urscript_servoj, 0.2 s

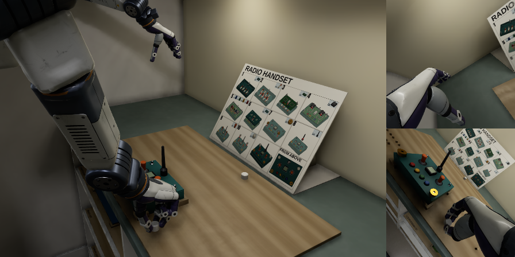R joints 22 93 -91 115 -49 -20 123, 277 -423 44, 0 0 -100, 97 25 0, 12, tips 15 31 124, 24 59 125, 6 59 125, -10 40 61, -21 40 55. L joints 94 37 -107 90 -122 56 -114, 664 167 268, 0 0 -100, -100 1 0, 96, tips 15 12 123, 21 -106 124, 4 -106 125, -13 -106 122, -28 -104 102. Torso joints 886. Base. Camera 21 -934 509, 53 75 -39, 82 -58 0
servoj([0.3773, 1.6198, -1.5826, 2.0065, -0.8591, -0.3466, 2.1520]) # right
rq_move(222) # right
set_thumb([0.015, 0.031, 0.124]) # right
set_index([0.024, 0.059, 0.125]) # right
set_middle([0.006, 0.059, 0.125]) # right
set_ring([-0.010, 0.040, 0.061]) # right
set_little([-0.021, 0.040, 0.055]) # right
servoj([1.6398, 0.6480, -1.8604, 1.5702, -2.1218, 0.9779, -1.9857]) # left
rq_move(0) # left
set_thumb([0.015, 0.012, 0.123]) # left
set_index([0.021, -0.106, 0.124]) # left
set_middle([0.004, -0.106, 0.125]) # left
set_ring([-0.013, -0.106, 0.122]) # left
set_little([-0.028, -0.104, 0.102]) # left
set_torso([0.886])
set_base([0.000, 0.000, 0.0000])

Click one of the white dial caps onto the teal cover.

servoj([0.3614, 1.6598, -1.4113, 2.1197, -0.3447, -0.3278, 1.6888]) # right
rq_move(255) # right
set_thumb([0.016, 0.042, 0.121]) # right
set_index([0.023, 0.053, 0.123]) # right
set_middle([0.005, 0.053, 0.123]) # right
set_ring([-0.010, 0.040, 0.059]) # right
set_little([-0.021, 0.039, 0.054]) # right
servoj([1.6391, 0.6468, -1.8604, 1.5668, -2.1202, 0.9766, -1.9878]) # left
set_base([0.000, 0.000, 0.0005])
